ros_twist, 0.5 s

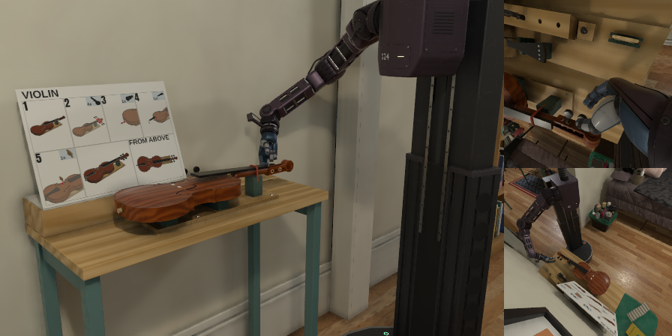R 311 -383 896, 33 93 -18, 10 -22 -97, 27, tips 13 20 104, 17 60 105, 6 59 105, -8 34 51, -18 34 46. Base. Camera 948 1014 1248, -37 -89 -24, -92 39 -1

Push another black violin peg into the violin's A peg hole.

twist: {linear: {x: 0.085, y: -0.056, z: 0.035}, angular: {x: -0.96, y: -0.40, z: 0.55}}
gripper: {position: 0.027}
thumb: {thumb_x: 0.000, thumb_y: 0.000, thumb_z: 0.000}
index: {index_x: 0.002, index_y: -0.001, index_z: 0.000}
middle: {middle_x: 0.000, middle_y: 0.000, middle_z: 0.000}
ring: {ring_x: 0.000, ring_y: 0.001, ring_z: 0.005}
little: {little_x: 0.001, little_y: -0.002, little_z: 0.005}
cmd_vel: {linear: {x: 0.000, y: 0.000}, angular: {z: 0.000}}
